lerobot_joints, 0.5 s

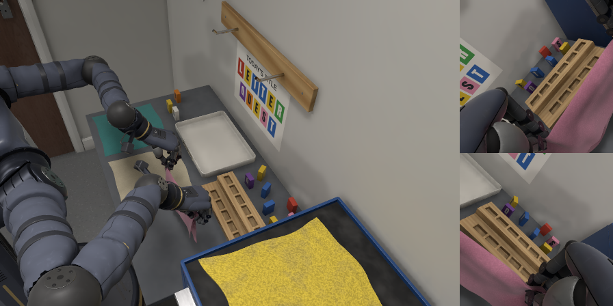R joints 25 111 -37 143 56 -48 67, 380 -355 193, 3 -1 -100, 100 -8 3, 0, tips 16 41 123, 22 52 126, 3 47 125, -13 47 122, -27 49 109. L joints 80 1 -83 106 46 -87 70, 423 -163 192, 2 -1 -100, -84 54 -2, 0, tips 14 -43 125, 22 -53 126, 5 -52 126, -12 -47 122, -28 -49 109. Torso joints 632. Base. Camera 72 -828 1011, 46 52 -72, 77 -64 4
{"right_j1.pos": 25.1, "right_j2.pos": 110.6, "right_j3.pos": -36.5, "right_j4.pos": 143.1, "right_j5.pos": 55.6, "right_j6.pos": -47.6, "right_j7.pos": 67.1, "right_grip.pos": 0, "right_thumb_x.pos": 15.7, "right_thumb_y.pos": 40.8, "right_thumb_z.pos": 123.2, "right_index_x.pos": 22.4, "right_index_y.pos": 52.1, "right_index_z.pos": 126.2, "right_middle_x.pos": 2.9, "right_middle_y.pos": 46.9, "right_middle_z.pos": 125.5, "right_ring_x.pos": -12.6, "right_ring_y.pos": 47.0, "right_ring_z.pos": 121.6, "right_little_x.pos": -27.4, "right_little_y.pos": 49.1, "right_little_z.pos": 109.0, "left_j1.pos": 80.0, "left_j2.pos": 0.7, "left_j3.pos": -83.0, "left_j4.pos": 106.3, "left_j5.pos": 46.0, "left_j6.pos": -86.6, "left_j7.pos": 69.8, "left_grip.pos": 0, "left_thumb_x.pos": 14.2, "left_thumb_y.pos": -42.9, "left_thumb_z.pos": 124.7, "left_index_x.pos": 22.0, "left_index_y.pos": -52.5, "left_index_z.pos": 126.3, "left_middle_x.pos": 5.2, "left_middle_y.pos": -51.5, "left_middle_z.pos": 125.9, "left_ring_x.pos": -12.4, "left_ring_y.pos": -47.0, "left_ring_z.pos": 121.8, "left_little_x.pos": -27.9, "left_little_y.pos": -49.0, "left_little_z.pos": 108.8, "t1.pos": 631.9, "forward.pos": 0.0, "left.pos": 0.0, "turn_left.pos": 0.0}

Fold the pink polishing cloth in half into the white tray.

{"right_j1.pos": 25.0, "right_j2.pos": 76.4, "right_j3.pos": -23.3, "right_j4.pos": 140.1, "right_j5.pos": 47.7, "right_j6.pos": -79.3, "right_j7.pos": 59.0, "right_grip.pos": 0, "right_thumb_x.pos": 21.3, "right_thumb_y.pos": 78.6, "right_thumb_z.pos": 101.0, "right_index_x.pos": 18.2, "right_index_y.pos": 25.6, "right_index_z.pos": 112.8, "right_middle_x.pos": 5.6, "right_middle_y.pos": 35.9, "right_middle_z.pos": 118.5, "right_ring_x.pos": -12.6, "right_ring_y.pos": 46.7, "right_ring_z.pos": 121.7, "right_little_x.pos": -28.0, "right_little_y.pos": 48.6, "right_little_z.pos": 108.9, "left_j1.pos": 79.5, "left_j2.pos": 11.0, "left_j3.pos": -82.3, "left_j4.pos": 108.2, "left_j5.pos": 44.3, "left_j6.pos": -80.8, "left_j7.pos": 63.3, "left_grip.pos": 0, "left_thumb_x.pos": 21.5, "left_thumb_y.pos": -85.2, "left_thumb_z.pos": 99.2, "left_index_x.pos": 17.8, "left_index_y.pos": -26.7, "left_index_z.pos": 113.1, "left_middle_x.pos": 5.0, "left_middle_y.pos": -38.2, "left_middle_z.pos": 119.0, "left_ring_x.pos": -12.4, "left_ring_y.pos": -47.7, "left_ring_z.pos": 121.8, "left_little_x.pos": -27.5, "left_little_y.pos": -49.5, "left_little_z.pos": 109.6, "t1.pos": 633.0, "forward.pos": 0.0, "left.pos": 0.0, "turn_left.pos": 0.0}
